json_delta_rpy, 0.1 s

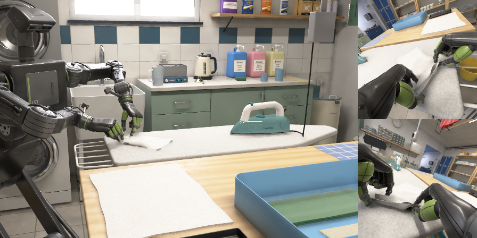R 379 132 20, 38 46 -80, 87 13 48, 0, tips 16 41 123, 17 56 124, 6 45 62, -10 43 56, -22 42 51. L 348 239 15, -3 -31 -95, -98 19 -4, 19, tips 15 -22 124, 16 -70 125, 6 -44 75, -10 -40 66, -21 -39 60. Camera 1248 -1046 462, -44 87 -24, 89 45 1

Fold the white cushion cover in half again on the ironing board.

{"left": {"position": {"x": 1.3, "y": -0.4, "z": 0.2}, "grip": 0.01}}
